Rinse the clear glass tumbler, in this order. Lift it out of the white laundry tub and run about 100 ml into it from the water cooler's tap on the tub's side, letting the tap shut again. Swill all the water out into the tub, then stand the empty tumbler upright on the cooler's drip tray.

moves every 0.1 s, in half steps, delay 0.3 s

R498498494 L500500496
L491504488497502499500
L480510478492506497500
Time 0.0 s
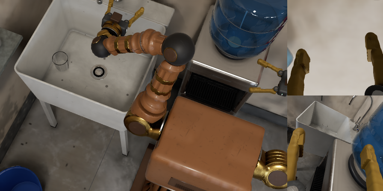C567 R616817408408519535532482593100e696778322 L498787462537515592408493538100e532735381

L466520462486510493500e470506538
L451530446479514491500e457510554
L438544430471520488500e431510560
L424556416466526485500e401510559
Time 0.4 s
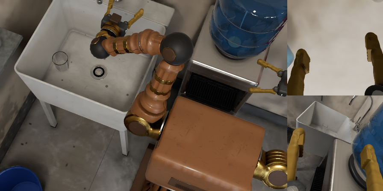C567 R616817408408519535532482593100e696778322 L497788460538517591408495540100e531735382

L414566407466530484500
R499498496 L408574403466532484500
L409584407466536485500
L411592411467538487500e351546542
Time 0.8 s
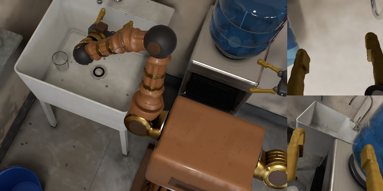C567 R616817408408519535532482593100e696778322 L487795450549527583413508549100e519735387

L412600419470540490500e355560540
L413606427473542491500
L415614437477542496500
L417622449478544500500
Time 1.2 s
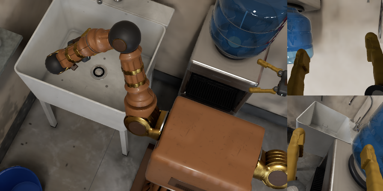C567 R616817408408519535532482593100e696778322 L473808435567535566426525562100e494738392

L422628462481544506500
L424632472483546511500
L429634485485546517500
L435636498487544522500
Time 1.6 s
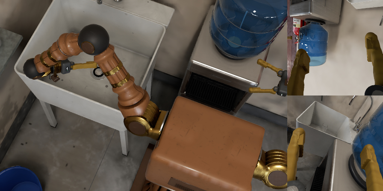C567 R616817408408519535532482593100e696778322 L460826426581540543443536574100e471751396

L442632510490542528500
L445624520494540533500
L452614530495538536500e498580548
L455604537497536540500
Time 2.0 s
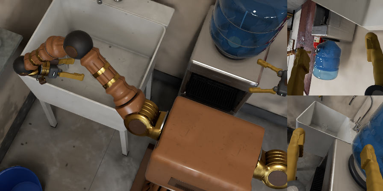C567 R616817408408519535532482593100e696778322 L450845424585548521458539582100e457768402

L459596544498532544500
L463586547501530545500
L464578551503530546500
L468570554503528546500
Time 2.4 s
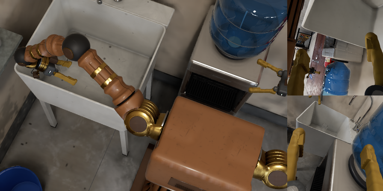C567 R616817408408519535532482593100e696778322 L442866428576565498471536589100e454782407

L469564557504528548500e553538558
L472558559504526548500e564542565
L472554560506526547500e566544562
L474552560508524546500e568542557
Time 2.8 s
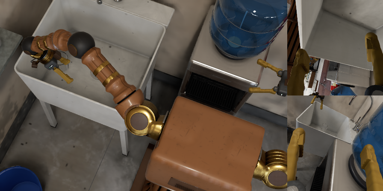C567 R616817408408519535532482593100e696778322 L436879437556582487478530593100e457788414

L473548562510524546500
L476544563510524548500
L476540563510526548500
L476538565510526548500
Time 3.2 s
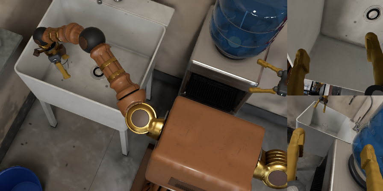C567 R616817408408519535532482593100e696778322 L432887446535592483484524596100e465793422

L476536563512526547500
L478534565514526546500
L478532565515526543500
L480530564515526543500
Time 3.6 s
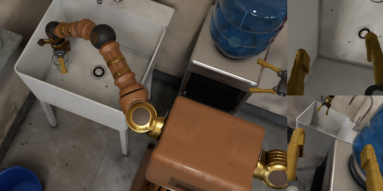C567 R616817408408519535532482593100e696778322 L427896457504599485494516599100e474797428

L479528562515526543500
L479526562517528543500
L480522558517528543500
L481520555518528540500
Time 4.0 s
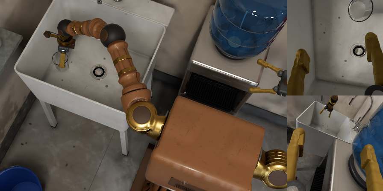C567 R616817408408519535532482593100e696778322 L423901468479597493506508599100e483803432

L484516545516524535500
L488512535513520527500
L492506523509514518500
L496500510
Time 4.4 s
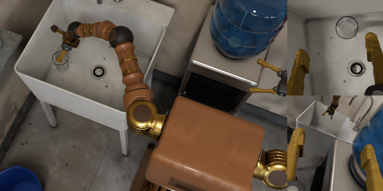C567 R616817408408519535532482593100e696778322 L420906478457590506520503598100e490809435

hold
L499496496503502501500
hold
hold
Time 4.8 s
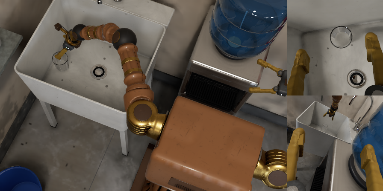C567 R616817408408519535532482593100e696778322 L419907483449585513527501596100e493814435

hold
hold
R500508496e497510529 L498504494e506534500
R500522496e497524529 L498518494e506550500
R500540496e497540531 L498538494e506568498
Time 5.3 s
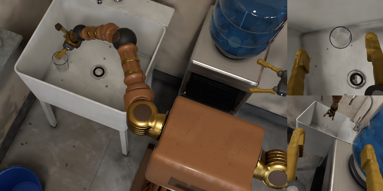C567 R616817408408519535532482593100e696778322 L419908483449585514527500596100e493813436

R500554496e496550534 L498552494e506584498
R501558497e496554534 L498556494e506588498
R499556496e495554532 L498554494e506586500
R499556496e495554532 L498552494e508584499
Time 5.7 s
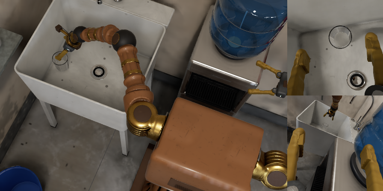C567 R616821408408519535532482593100e696781322 L419912483449585514527500596100e493816435

R499554496e495554530 L499550496e508582499
R500554496e496556527 L499550496e508584499
R501552497e496554527 L499548496e508582499
R500550496e496552527 L498548494e508580499
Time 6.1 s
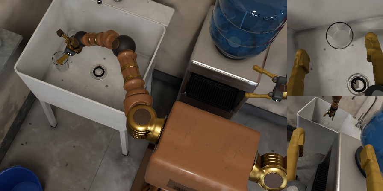C567 R616831408408519535532482593100e697790323 L419921483449585514527500596100e493826435

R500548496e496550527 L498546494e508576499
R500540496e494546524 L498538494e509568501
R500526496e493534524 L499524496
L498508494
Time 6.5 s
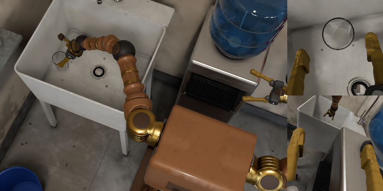C567 R616839408408519535532482593100e697799323 L419929483449585514527500596100e493835435

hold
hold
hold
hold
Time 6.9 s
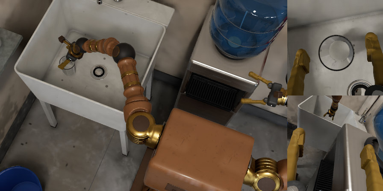C567 R616844408408519535532482593100e696805322 L419934483449585514527500596100e493840435

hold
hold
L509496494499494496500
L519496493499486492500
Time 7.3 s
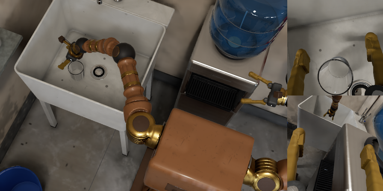C567 R616844408408519535532482593100e696805322 L419934483449585514527500596100e493840435

L532494489497478488500
L542494486497470486500
L549492483497464488500
L554494479498460490500
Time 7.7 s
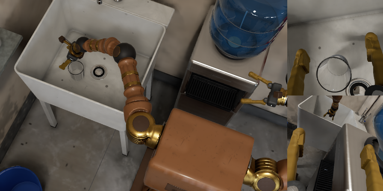C567 R616844408408519535532482593100e696805322 L420934483450586512525500597100e494840436

L558496477498458494500
L557498475499456498500
L552500475499458503500
L547500477500462506500
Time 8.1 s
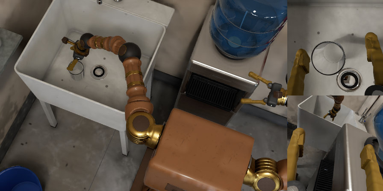C567 R616844408408519535532482593100e696805322 L428934481455589503507501600100e499841436

L539502478500470506500
L529502482500476506500
L517500489
L510500492501492502500
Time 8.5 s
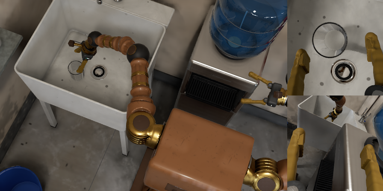C567 R616844408408519535532482593100e696805322 L437934477455589491481501598100e508843437

L502498495
hold
hold
hold
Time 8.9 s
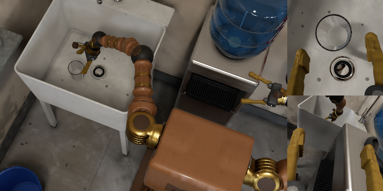C567 R616844408408519535532482593100e696805322 L440935476453588487473500596100e512846437

hold
L500496494
hold
hold
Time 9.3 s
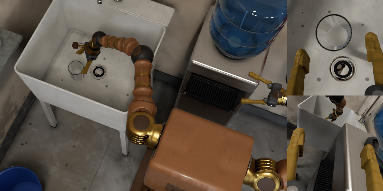C567 R616844408408519535532482593100e696805322 L440935476453588487473500596100e512846437

hold
L493508494500500504500
L488522492497500510500
L483542490495500515500
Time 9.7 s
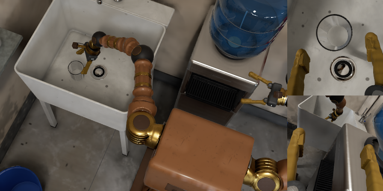C567 R616844408408519535532482593100e696805322 L440934476454588487473500596100e512845437

L478556487494500517500
L475564486495500519500
L475564486497500519500
L478556487498500516500
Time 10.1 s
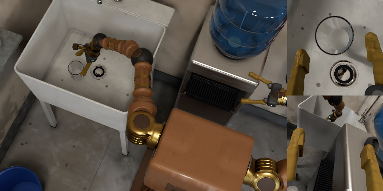C567 R616844408408519535532482593100e696805322 L438939475449585485473501596100e512850436

L481548486498500512500
L484540487497500510500
L486530486498500507500
L490518487
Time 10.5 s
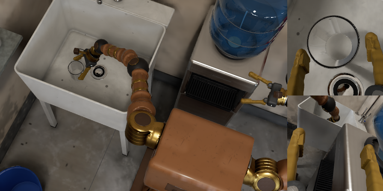C567 R616844408408519535532482593100e696805322 L434949474441579482472501596100e508864433

hold
L500498489501500502500
L502494493501500502460
L503494492500500500460
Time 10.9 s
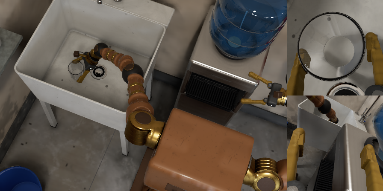C567 R616844408408519535532482593100e696805322 L432955473438576481472501596100e503872429

L503494490500500500460
L503494490
hold
hold
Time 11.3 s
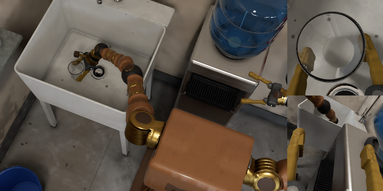C567 R616844408408519535532482593100e696805322 L432955473437575481472501596082e503872429

hold
hold
hold
L503480490502494499500
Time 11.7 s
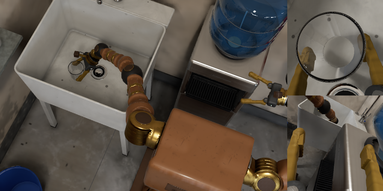C567 R616844408408519535532482593100e696805322 L432955473437575481472501596081e502872428

L504466488502484499500
L505446485502472499500
L510434481502464499500
L519432471502456499500
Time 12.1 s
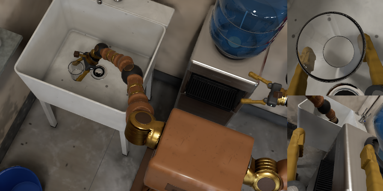C567 R616844408408519535532482593100e696805322 L432954473437575480471501596081e503872429

L526438462500452500500
L532448455500450500500
L535456454498448501500
L539464452498448501500
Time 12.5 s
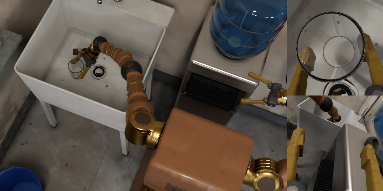C567 R616844408408519535532482593100e696805322 L434946471443576469452500588081e502868431

L542468453500448500500
L544470453500448500500
L546474454500448500500
L548476457499448498500
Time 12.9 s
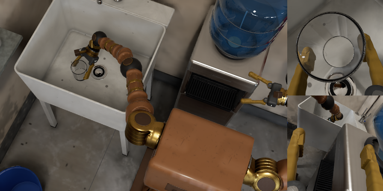C567 R616844408408519535532482593100e696805322 L438940466452575455432500573081e501864432

L547478462499448498500
L548478464500448500500
L547480466500448500500
L548482468500448500500
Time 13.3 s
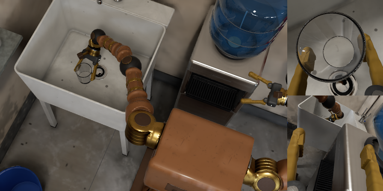C567 R616844408408519535532482593100e696805322 L446937460469575442412500548081e501861433

L549482472500448500500
L549482476500450500500
L548482481500450500500
L549484487502448499500
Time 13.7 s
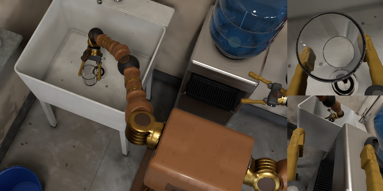C567 R616844408408519535532482593100e696805322 L453934457486575436402500520081e498860433

L548484492501448497500
L548482496501448497500
L548482500499450498500
L545482506500448500500
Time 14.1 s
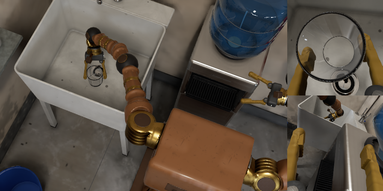C567 R616844408408519535532482593100e696805322 L460933455505576435400499492081e497858433

L547482509500448500500
L546480514500448500500
L544480519500450500500
L544478525500450500500
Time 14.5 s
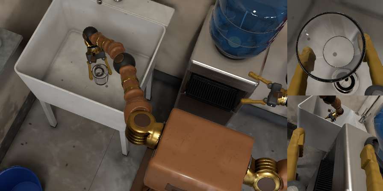C567 R616844408408519535532482593100e696805322 L467931457523575439407500464081e494856433

L544476530500448500500
L544474534502448499500e474494495
L543472537502448499500e480490497
L543470539502448499500
